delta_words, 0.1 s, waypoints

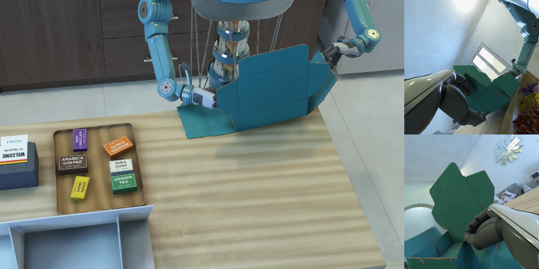R 173 1350 1437, 97 8 21, 23 -30 -93, 2, tips 19 43 122, 21 57 124, 6 63 124. L 465 1329 1560, -62 58 -53, 44 81 38, 51, tips 15 -13 125, 21 -79 125, 4 -80 125. Base. Camera 2222, 4 73 68, 100 -5 0

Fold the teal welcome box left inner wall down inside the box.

R left 2 down 8 near 1 tipaway 1 tipleft 1 open 5t497495501i500500500m498501500 L left 12 up 9 near 13 cw 5 tipright 1 open 1t500500500i500498500m500500500 B500499500
